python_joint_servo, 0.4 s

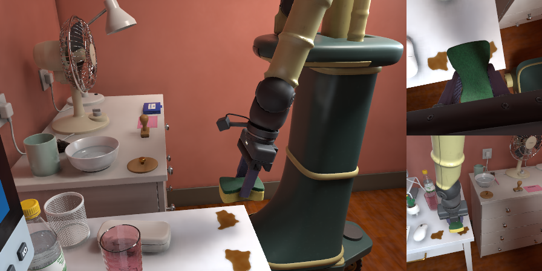R joints -76 69 -18 97 15 10 56, 340 443 854, 27 0 -96, 0 -100 0, 43. Torso joints 830. Camera 508 1037 1252, -12 -91 -41, -99 13 -1
arm.servo_j([-1.333, 1.200, -0.318, 1.696, 0.254, 0.171, 0.981])
arm.gripper.move(0.043)
torso.move(0.830)

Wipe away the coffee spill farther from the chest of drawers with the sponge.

arm.servo_j([-1.349, 1.295, -0.347, 1.490, 0.267, 0.295, 1.013])
arm.gripper.move(0.040)
